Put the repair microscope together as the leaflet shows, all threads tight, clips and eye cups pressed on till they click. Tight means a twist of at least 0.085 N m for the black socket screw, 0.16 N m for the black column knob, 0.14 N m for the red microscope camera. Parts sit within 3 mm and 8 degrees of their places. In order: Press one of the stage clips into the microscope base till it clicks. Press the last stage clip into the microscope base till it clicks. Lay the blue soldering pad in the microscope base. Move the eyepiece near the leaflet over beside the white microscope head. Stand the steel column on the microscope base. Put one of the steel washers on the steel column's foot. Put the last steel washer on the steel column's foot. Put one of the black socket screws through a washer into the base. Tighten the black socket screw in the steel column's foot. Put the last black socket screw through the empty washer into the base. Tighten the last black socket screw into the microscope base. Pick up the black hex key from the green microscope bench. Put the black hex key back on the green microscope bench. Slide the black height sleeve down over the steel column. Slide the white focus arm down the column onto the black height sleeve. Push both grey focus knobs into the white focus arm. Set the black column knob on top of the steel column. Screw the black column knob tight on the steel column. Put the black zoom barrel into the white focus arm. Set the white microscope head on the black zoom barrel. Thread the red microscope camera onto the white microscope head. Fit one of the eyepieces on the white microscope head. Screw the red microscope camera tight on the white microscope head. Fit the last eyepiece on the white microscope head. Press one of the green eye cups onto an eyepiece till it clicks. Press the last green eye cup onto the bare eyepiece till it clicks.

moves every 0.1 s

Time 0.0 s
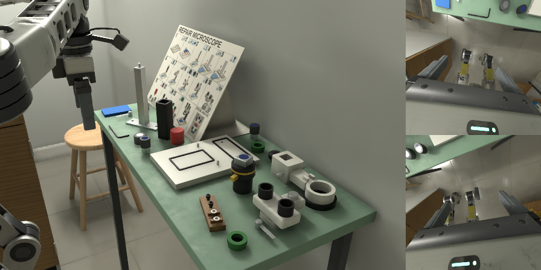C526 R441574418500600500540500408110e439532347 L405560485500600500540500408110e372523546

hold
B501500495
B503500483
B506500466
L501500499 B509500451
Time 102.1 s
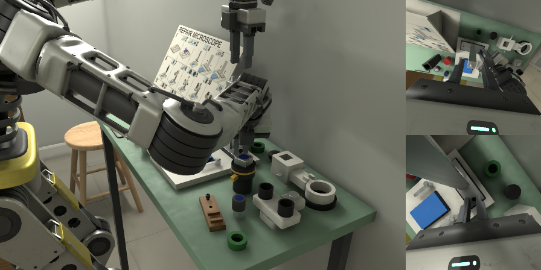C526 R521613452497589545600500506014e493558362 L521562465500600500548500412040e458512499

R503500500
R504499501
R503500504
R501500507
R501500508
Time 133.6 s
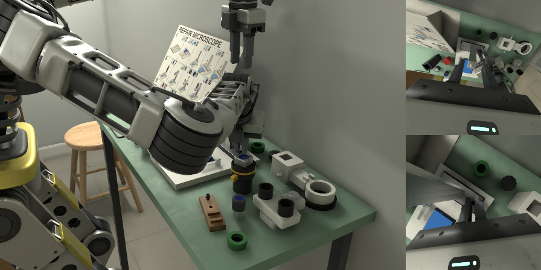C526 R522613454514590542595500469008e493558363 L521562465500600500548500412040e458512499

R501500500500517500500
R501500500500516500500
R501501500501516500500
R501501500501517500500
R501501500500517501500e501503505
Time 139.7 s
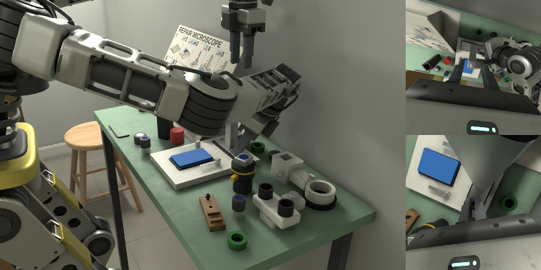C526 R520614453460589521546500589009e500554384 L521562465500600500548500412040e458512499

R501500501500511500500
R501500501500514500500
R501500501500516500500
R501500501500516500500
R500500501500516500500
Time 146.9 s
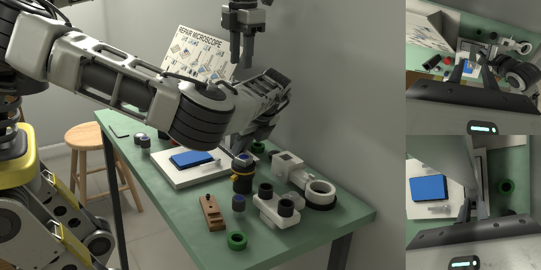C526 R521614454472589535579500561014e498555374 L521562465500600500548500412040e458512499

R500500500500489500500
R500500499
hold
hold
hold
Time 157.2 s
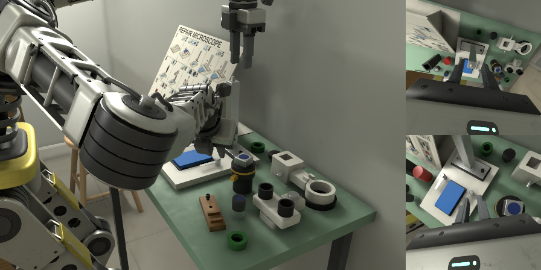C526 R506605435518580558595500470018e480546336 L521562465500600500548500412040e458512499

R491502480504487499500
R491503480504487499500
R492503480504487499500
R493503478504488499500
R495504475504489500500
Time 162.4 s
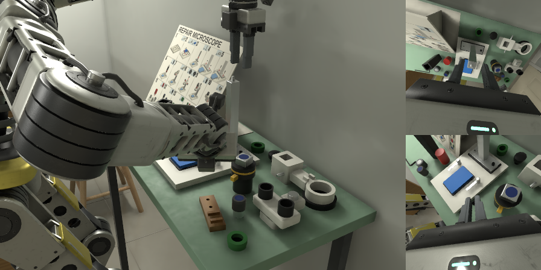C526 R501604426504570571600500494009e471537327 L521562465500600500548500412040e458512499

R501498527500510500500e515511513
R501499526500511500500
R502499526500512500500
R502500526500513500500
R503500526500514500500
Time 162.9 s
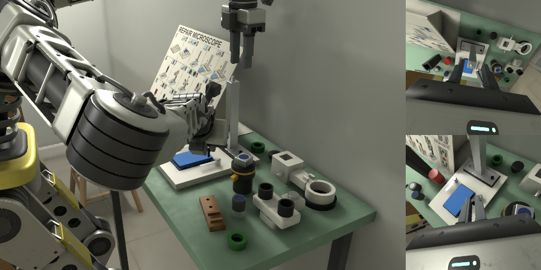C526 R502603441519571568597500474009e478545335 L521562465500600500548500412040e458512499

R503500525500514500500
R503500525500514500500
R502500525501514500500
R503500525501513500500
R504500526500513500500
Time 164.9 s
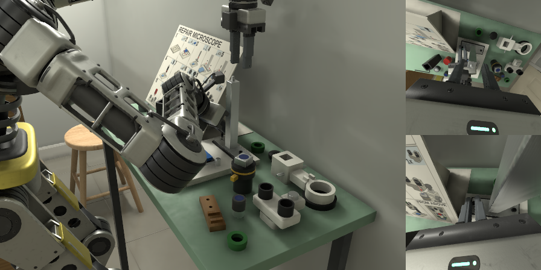C526 R512608474549570552573500431009e487573373 L521562465500600500548500412040e458512499

R500502499499500499500
R500502499
hold
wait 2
R500501500
R500502500
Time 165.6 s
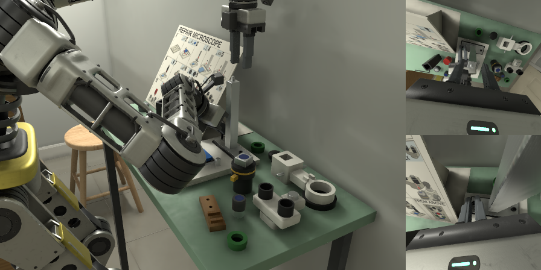C526 R512609474550570551573499431009e487573373 L521562465500600500548500412040e458512499

R500503500
R500503500
hold
hold
hold
R500501500
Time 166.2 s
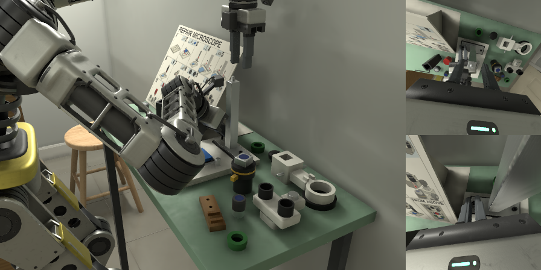C526 R512610473550570551573499431009e487573373 L521562465500600500548500412040e458512499

R500503500
R500504500
R500504501
R500503500
R500503500
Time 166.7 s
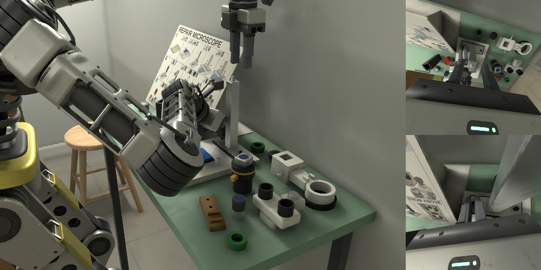C526 R512612474550570551573499431009e486574373 L521562465500600500548500412040e458512499

hold
hold
hold
R500502500500504500500
R500502500500508500500
R501502499500511500500
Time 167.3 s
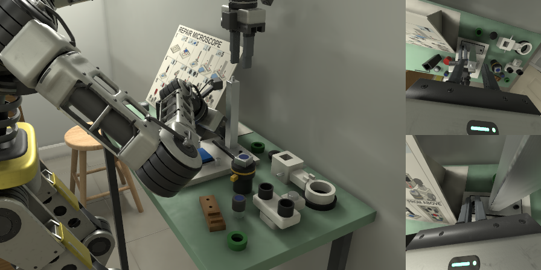C526 R512612474553570548568499427009e485576375 L521562465500600500548500412040e458512499

R500502499500514500500
R500502499500516500500
R500502499500516501500e495508520
R500502499500516501500
R500502499500516500500
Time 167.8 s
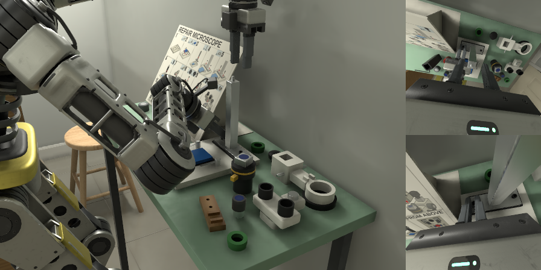C526 R513612473565569532545499411009e482581384 L521562465500600500548500412040e458512499

R500502499500517500500
R500502499500516501500
R500502499500513501500
R500502499500509501500
R500502500500505501500
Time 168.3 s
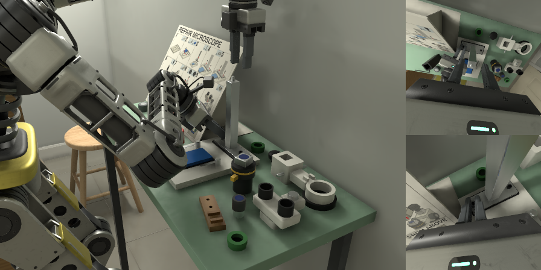C526 R513612473571569515521499402009e479584393 L521562465500600500548500412040e458512499

hold
hold
R500502500499500500514
R500501500499500500505
hold
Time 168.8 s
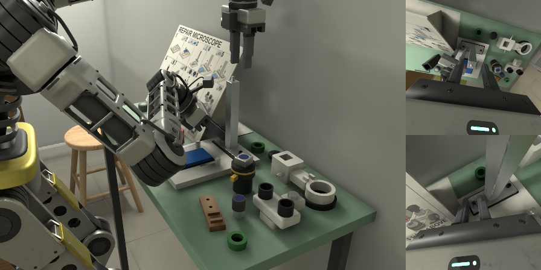C526 R513612473571570513520498402014e478584394 L521562465500600500548500412040e458512499

hold
hold
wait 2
R500500500500497500500
R499500500500494500500
R499500500500491500500
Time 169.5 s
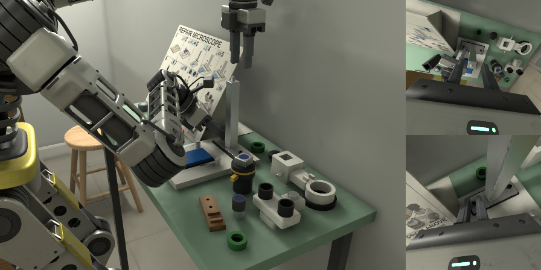C526 R513612473570570516524498403014e479584393 L521562465500600500548500412040e458512499

R500500501500488500500e507494484
R500501501500487500500e508493482
R500500501501487500500
R500500501500490501500
R500500501500493500500
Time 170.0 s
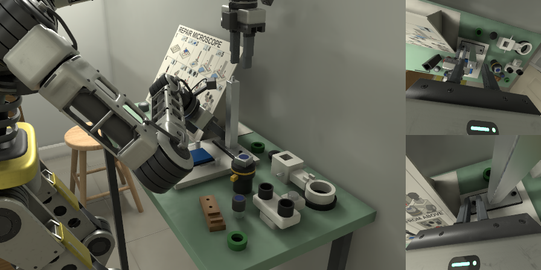C526 R512612473565570531544498410014e482581385 L521562465500600500548500412040e458512499

R500500500500496500500
hold
hold
hold
R502501501
R502501502
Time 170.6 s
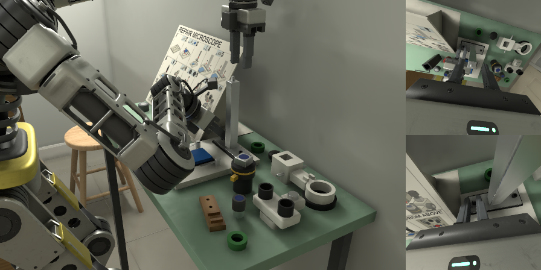C526 R513613473563570533547498412014e482580383 L521562465500600500548500412040e458512499

R500501505
R498500506
R497500505
hold
R495500504
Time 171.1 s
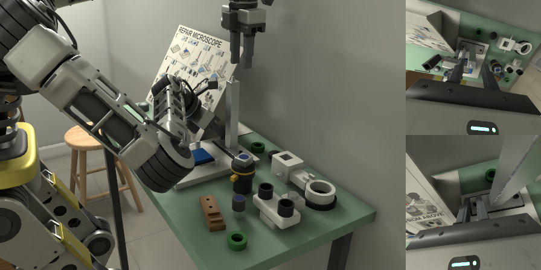C526 R513613474564570532547497412015e482581385 L521562465500600500548500412040e458512499

R493500502
R491500501
R490500501
hold
R494500502
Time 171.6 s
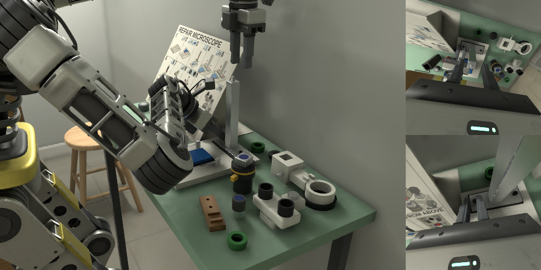C526 R511613473564570532546497411015e481581384 L521562465500600500548500412040e458512499

R498500496
R501499491
R504499492
hold
R506501498
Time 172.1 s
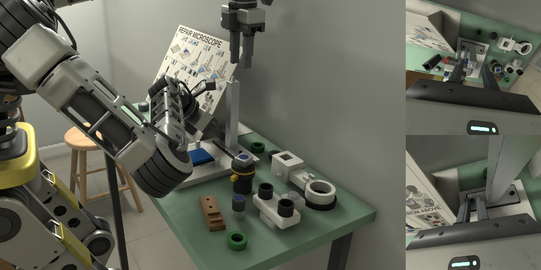C526 R511612472563570534548499412015e482581381 L521562465500600500548500412040e458512499

R510500499 L501500499
R512500501
R513501502 L500501500
R510501500
hold
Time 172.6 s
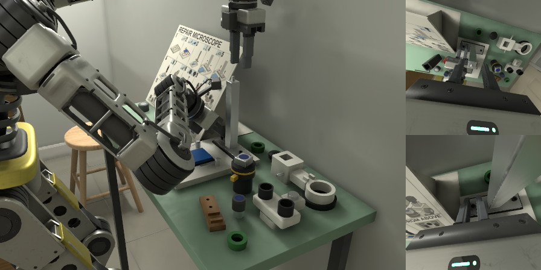C526 R514612473563570534548499412015e482580383 L521562465500600500548500412040e458512499

hold
hold
R500501504e502499506
R496501509e501500512
R495501509
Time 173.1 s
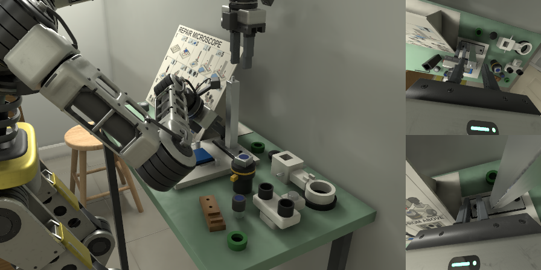C526 R514613475564570532547498412015e483580385 L521562465500600500548500412040e458512499

R495500505
R493500503
R489501501
R486501500
R486500500
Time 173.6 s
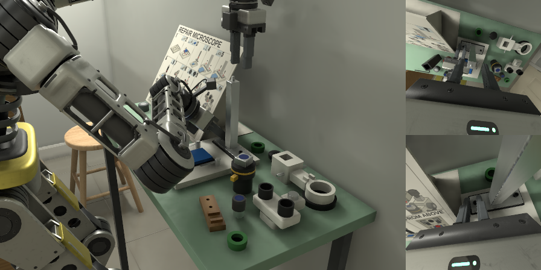C526 R512613474565570531546497411015e482581385 L521562465500600500548500412040e458512499

hold
R493500503
R498499497
R502499490
R505500491
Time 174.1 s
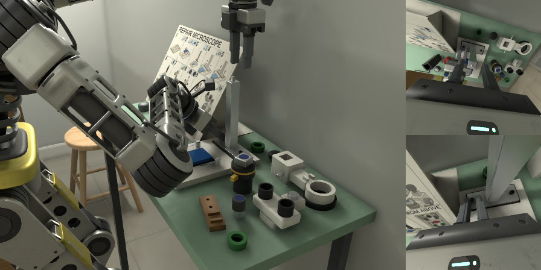C526 R511613471563570533548499412015e482581382 L521562465500600500548500412040e458512499

R503501496
R507501498 L501500499
R510500500
R513500501 L500500499
R514501501
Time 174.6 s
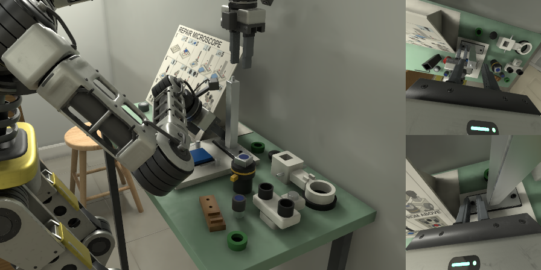C526 R513613473562570534549499413015e482580382 L521562465500600500548500412040e458512499

R512501500 L500500501
R507501499
R501501504
R496501510
R495500510e501500511
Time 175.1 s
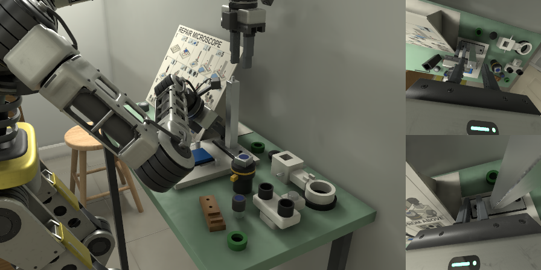C526 R514613475563570533547498412015e482581385 L521562465500600500548500412040e458512499

R496499505
R493500502
R489500500
R486500499
R485501499
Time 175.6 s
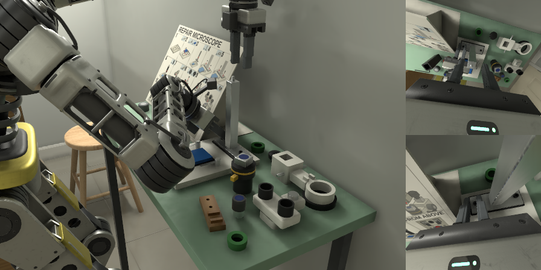C526 R512613474564570532546497411015e482581385 L521562465500600500548500412040e458512499

R488500501
R493500502
R499499497
R504499491
R505500490
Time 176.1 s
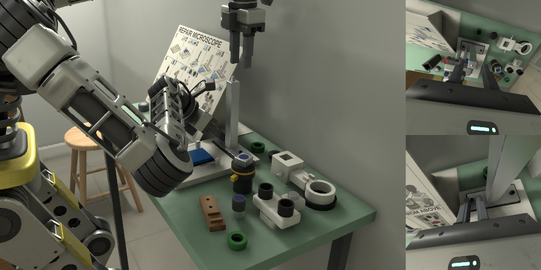C526 R511613471563570534548499412015e482581382 L521562465500600500548500412040e457512499

R503500495
R507501497 L501500499
R511501499
R513501500
R514501500
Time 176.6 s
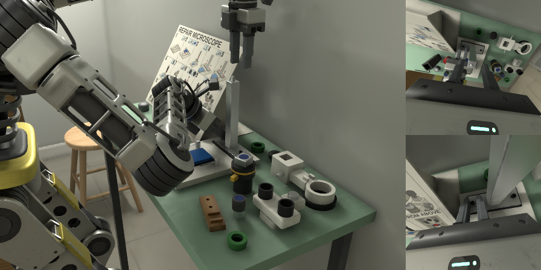C526 R513613472562570535549500413015e482580381 L521562465500600500548500412040e458512499

R511501499
R507501499
R502501504 L500500500
R497501510e501500513
R495500510
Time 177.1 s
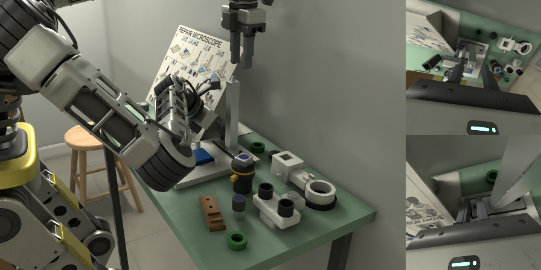C526 R514613475563570533547498412015e483580385 L521562465500600500548500412040e458512499

R497499505
R493499503
R490499501
R487499499
R485500499
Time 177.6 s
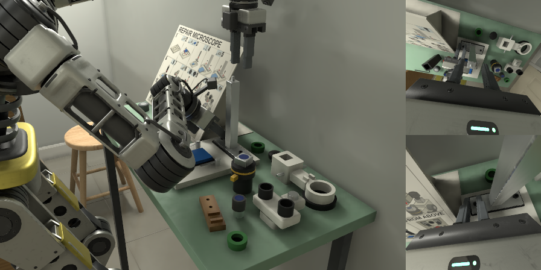C526 R512613474565569532546497411015e482580385 L521562465500600500548500412040e458512499

hold
R493500502
R499500497
R503500491
R504499490
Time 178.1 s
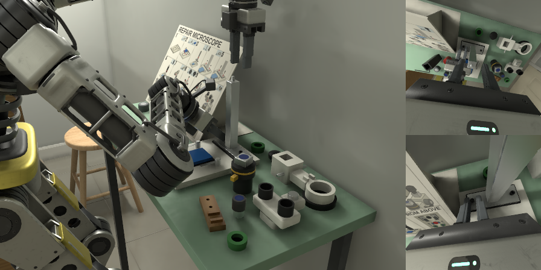C526 R511613472564570533547498412014e482581382 L521562465500600500548500412040e458512499

R503500495
R506501498
R510501499
R512501500
R513501500
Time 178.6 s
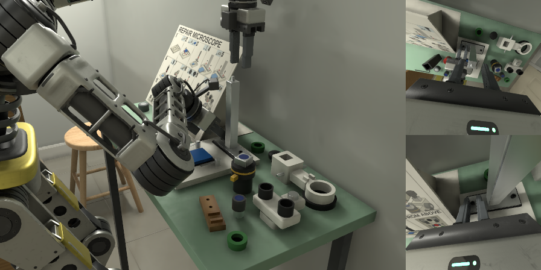C526 R513612473562570535549500413015e482580382 L521562465500600500548500412040e458512499

R510501499
R506501498
R501501504
R497501510
R496500510
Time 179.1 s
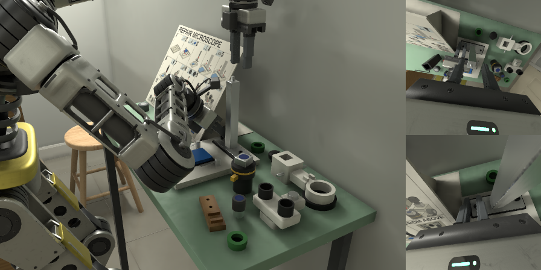C526 R514613475564570532547498412015e482581385 L521562465500600500548500412040e458512499

hold
R494500503
R491500501e501500498
R488500499
R487500499
